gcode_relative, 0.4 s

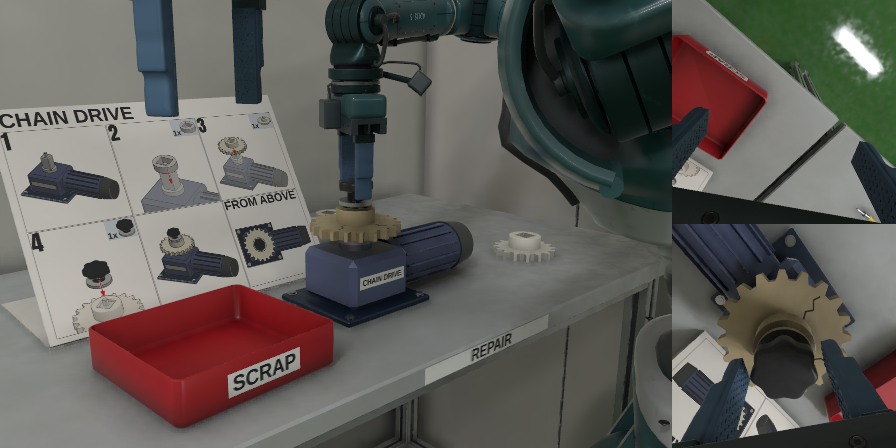R 373 -163 1010, 0 0 -100, -61 80 0, 56. L 348 230 1153, 0 0 -100, 0 100 0, 110. Base. Camera 75 676 1183, 35 -90 -25, -93 -36 -1

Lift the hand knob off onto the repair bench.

T1 G91 G1 X-0.1 Y-0.1 Z-0.5 A0.0 B0.0 C0.0 S56.5
